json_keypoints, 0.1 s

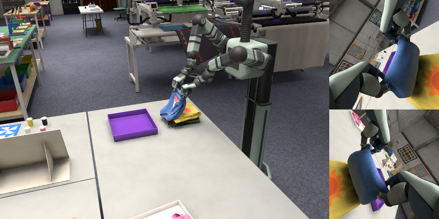R 518 -57 189, 34 1 -94, 83 47 31, 0, tips 14 32 103, 16 48 104, 6 38 53, -9 36 47. L 518 73 190, 34 0 -94, -86 41 -31, 0, tips 10 -31 103, 13 -49 105, 6 -37 53, -8 -36 47. Base. Camera 1155 1560 893, -29 -85 -44, -94 34 -3
{"right": {"points": [476.6, -57.8, 302.2, 509.4, -61.7, 186.4, 526.0, -52.3, 192.5], "thumb": [14.2, 31.8, 103.2], "index": [15.7, 48.0, 104.4], "middle": [5.7, 37.8, 52.9], "ring": [-8.8, 36.2, 47.0]}, "left": {"points": [477.0, 73.0, 302.8, 509.4, 77.1, 186.9, 526.6, 69.0, 193.1], "thumb": [10.2, -31.1, 103.1], "index": [13.3, -48.8, 104.7], "middle": [5.8, -37.3, 52.9], "ring": [-8.4, -36.4, 46.6]}, "base": [0.0, 0.0, 0.000]}

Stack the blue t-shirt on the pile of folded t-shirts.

{"right": {"points": [465.1, -58.0, 294.3, 498.6, -61.8, 178.7, 515.2, -52.4, 184.9], "thumb": [14.8, 44.7, 98.2], "index": [16.1, 34.7, 99.1], "middle": [5.7, 37.3, 53.3], "ring": [-8.8, 35.7, 47.1]}, "left": {"points": [464.7, 73.3, 294.8, 497.8, 78.4, 179.1, 514.9, 70.2, 185.4], "thumb": [14.2, -44.3, 98.2], "index": [15.6, -34.2, 98.8], "middle": [5.7, -36.9, 53.4], "ring": [-8.4, -35.7, 47.0]}, "base": [0.0, 0.1, 0.000]}
